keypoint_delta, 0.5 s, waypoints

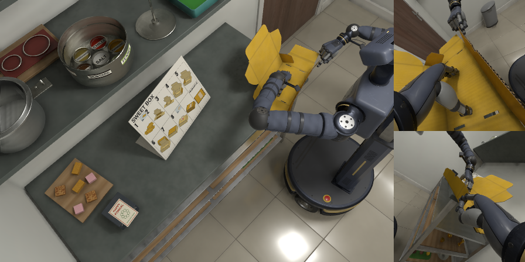R 555 1579 1188, -44 85 -29, -70 -53 -48, 0, tips 33 78 95, 28 110 121, 6 40 64, -10 38 59, -22 38 54. L 323 1556 1031, 0 100 3, -53 2 -85, 96, tips 15 9 123, 21 -105 125, 4 -107 125, -12 -106 122, -28 -104 102. Base. Camera 2392, -8 89 45, 100 9 0

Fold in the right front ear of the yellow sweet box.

R449489528505500496507501493t499500499m500500500r500500500l500500500 L500507502499497495499502495t500499500i500498500m499499501r500500500l500500500 B500500500
